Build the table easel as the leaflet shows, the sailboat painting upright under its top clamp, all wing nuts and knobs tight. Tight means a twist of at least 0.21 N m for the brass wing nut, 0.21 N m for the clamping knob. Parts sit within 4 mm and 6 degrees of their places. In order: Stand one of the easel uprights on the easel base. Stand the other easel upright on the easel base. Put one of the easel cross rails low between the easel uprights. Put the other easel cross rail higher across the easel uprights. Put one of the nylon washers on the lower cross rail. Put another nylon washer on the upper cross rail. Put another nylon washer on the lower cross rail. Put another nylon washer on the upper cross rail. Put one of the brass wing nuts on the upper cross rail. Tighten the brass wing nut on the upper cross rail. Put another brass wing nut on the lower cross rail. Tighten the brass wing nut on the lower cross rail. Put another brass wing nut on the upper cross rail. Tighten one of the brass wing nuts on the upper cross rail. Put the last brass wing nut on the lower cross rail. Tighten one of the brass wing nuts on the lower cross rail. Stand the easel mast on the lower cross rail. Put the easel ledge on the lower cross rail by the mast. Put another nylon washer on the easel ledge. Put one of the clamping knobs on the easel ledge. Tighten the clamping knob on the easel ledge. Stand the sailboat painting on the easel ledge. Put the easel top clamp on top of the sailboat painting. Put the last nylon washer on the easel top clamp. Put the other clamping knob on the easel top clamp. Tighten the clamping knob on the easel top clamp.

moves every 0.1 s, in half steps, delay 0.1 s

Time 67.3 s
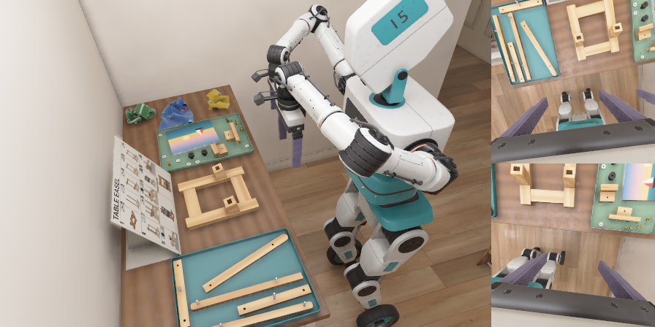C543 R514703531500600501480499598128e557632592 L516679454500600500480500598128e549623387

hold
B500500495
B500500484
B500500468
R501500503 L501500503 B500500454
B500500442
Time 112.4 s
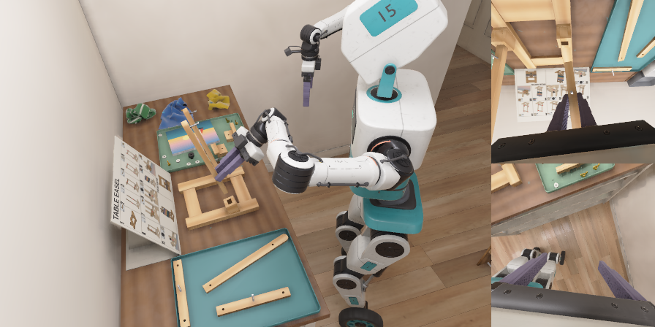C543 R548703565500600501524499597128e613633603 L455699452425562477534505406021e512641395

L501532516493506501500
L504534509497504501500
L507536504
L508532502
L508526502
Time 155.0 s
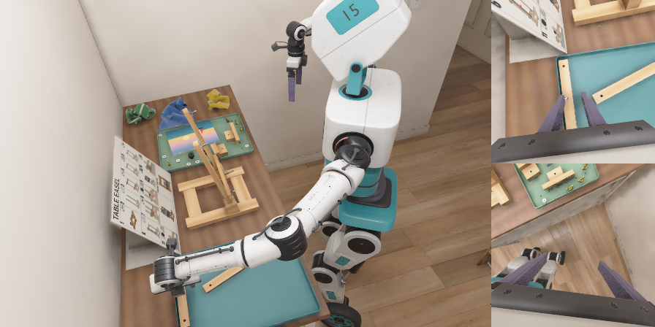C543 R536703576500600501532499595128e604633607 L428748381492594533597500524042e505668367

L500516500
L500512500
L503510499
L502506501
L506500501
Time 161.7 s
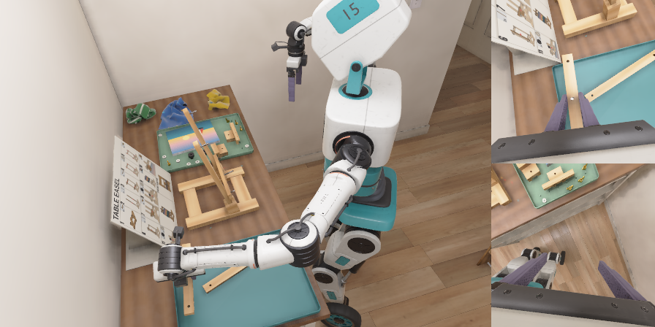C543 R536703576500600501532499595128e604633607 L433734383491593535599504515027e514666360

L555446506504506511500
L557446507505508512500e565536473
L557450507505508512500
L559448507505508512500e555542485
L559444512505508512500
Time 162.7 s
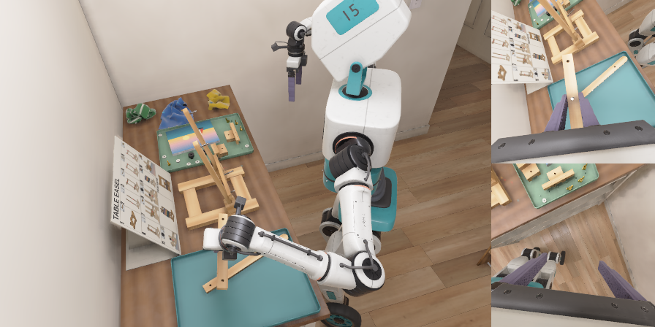C543 R536703576500600501532499595128e604633607 L464706387474586543596527504027e547684350

L550452507504508509500
L544458506504508509500e525502499
L538466506504506506500
L528476503503504504500e521492499
L518482505501504503500
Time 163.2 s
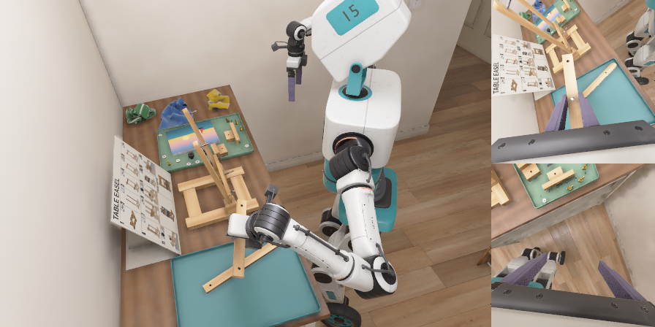C543 R536703576500600501532499595128e604633607 L477694389468582547593537499027e554688350

L510492503
hold
hold
hold
B499500505
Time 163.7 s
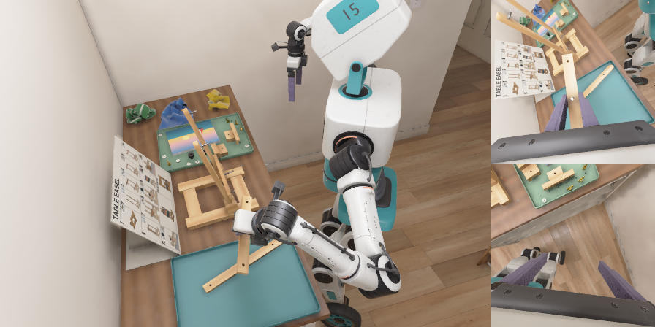C543 R536703576500600501532499595128e604633607 L480692389468582548593538498027e556688350

B497500513
B496500523
L501500498502498501500 B494500531
R498500499 L501500498 B493500540
B491499548
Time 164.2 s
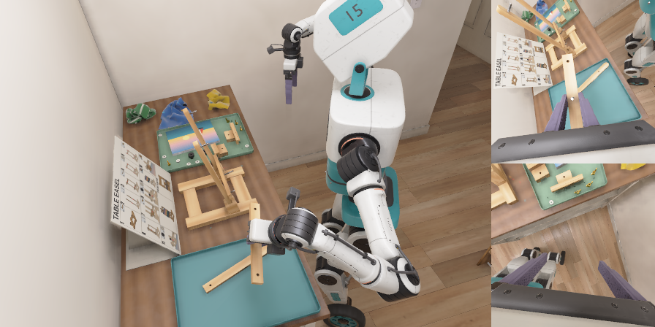C543 R530703571500600501525499597128e597633608 L489692380464582545592538506027e566688348

B490499555
B489499562
L501500498 B488500568
L501500498 B487500572
R501500498 B487499575
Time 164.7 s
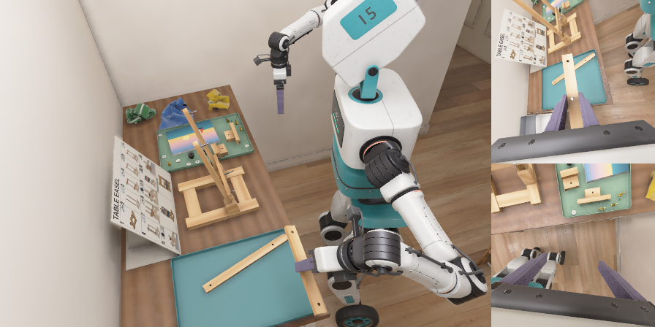C543 R516703554500600501502499600128e574632605 L520692359454581535588538527027e600688345

B486498579
B486499581
R500500500 B486499581
B486499580
B486499578
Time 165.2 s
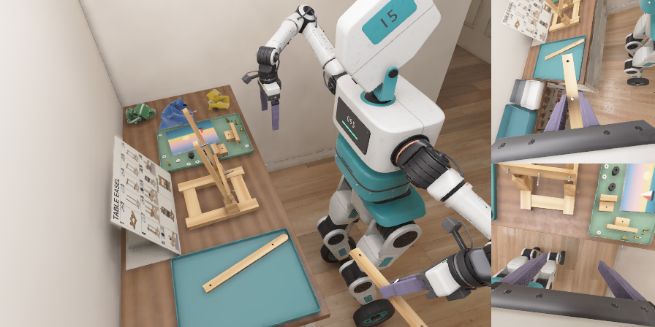C543 R505703528500600501472499596128e545632594 L566692343446581520576538552027e647688354

B486499576
B487499572
B488499567
B489499561
B491500555
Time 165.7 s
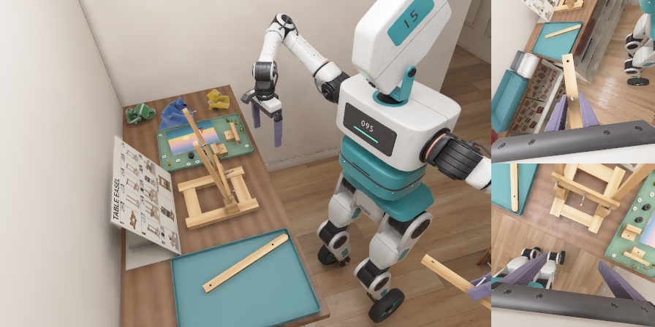C543 R501703502499600501447499585128e521632576 L611692341442581505559538571027e686688374

B492500548
B493500540
R499500502 B494500532
L497500501 B496500523
B498500513
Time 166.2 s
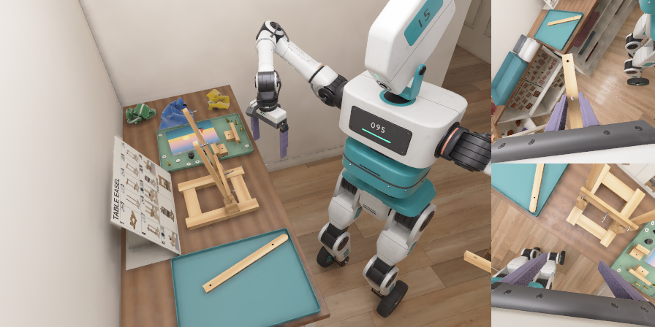C543 R503703488499600501434499575128e510632563 L636692345442581495547538579027e707688391

R499500502 L496500498 B499500505
B500500506
B500500514
B500500525
R501500498 L502500501 B500500534
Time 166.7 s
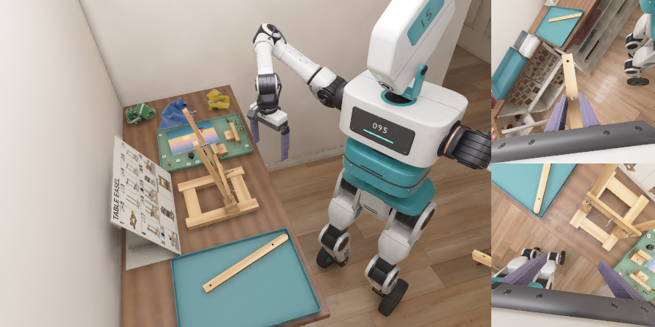C543 R503703483499600500431499572128e507633559 L642692347443582493544538581027e711688395

B500500542
L502500501 B500500550
B500500558
R501500498 B500500564
L502498501 B500500569
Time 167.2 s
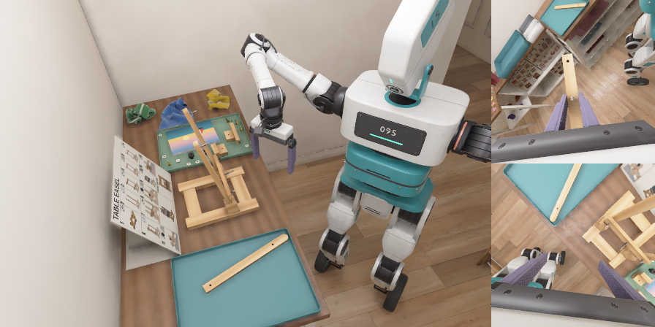C543 R505703463499600500419499558128e496633540 L667692355445581482528538588027e725688414

B500500573
B500500577
B500500579
B500500580
B500500581
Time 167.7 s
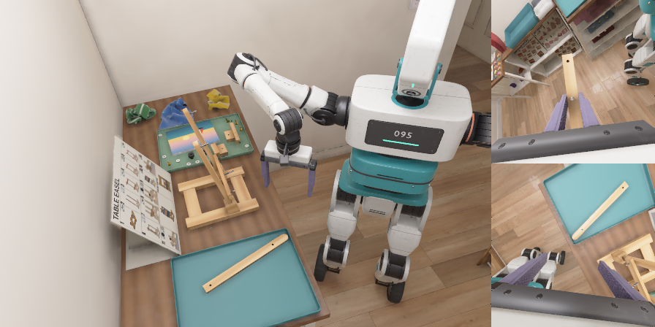C543 R515703433499600500405499533128e485632505 L701692376452581467502538592027e740688448

L500500500 B500500580
B500500577
B500500574
B500500570
B500500565
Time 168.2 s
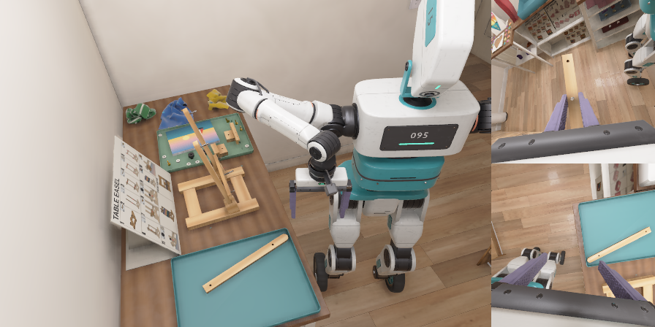C543 R534703407499600500400499504128e484632466 L729692406464581455475538589027e745688487

B500500558
B500500551
L498500499 B500500543
B500500535
B500500527
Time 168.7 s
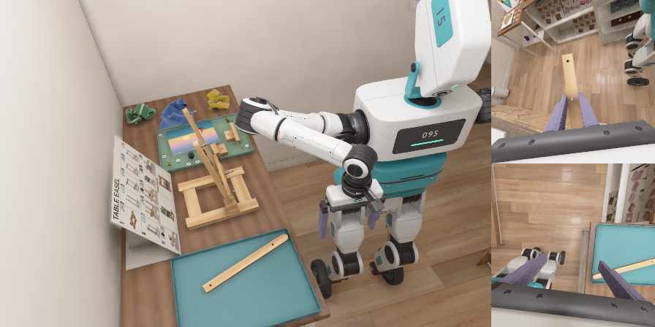C543 R551703393499600500401499484128e491632439 L742692431473581448458538582027e741688515

R498500499 L499500497 B500500518
R497500501
B495500501
B485500500
B473500500
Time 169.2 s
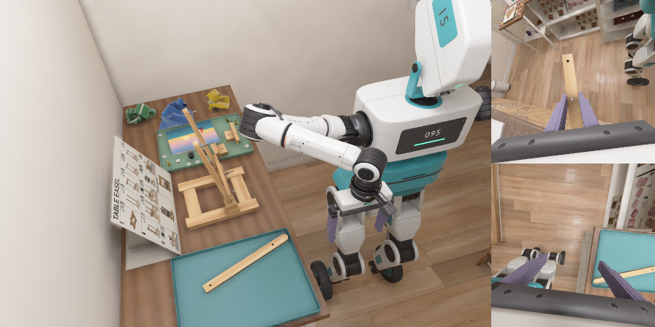C543 R554704391499600500402499480128e493633433 L744692437475582448454538581027e739688523

B461500500
B452500500
B444500500
B439500500
B436500500
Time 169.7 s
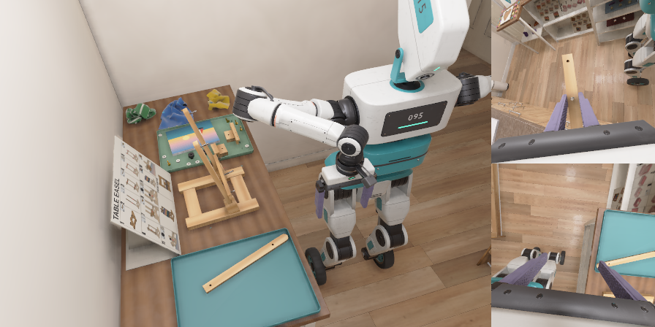C543 R549703415499600500402499480128e489633455 L739692461475582448454538581027e735688544

B436500500
B438500499
B443500499
B449500500
B457500500
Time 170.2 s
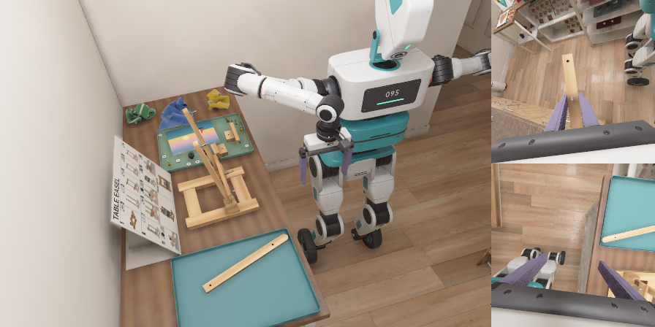C543 R542703449499600499402499480128e482633488 L732692494475581447454538580027e728688577

B468500500
B480500500
B491500500
B499500496
B501500489
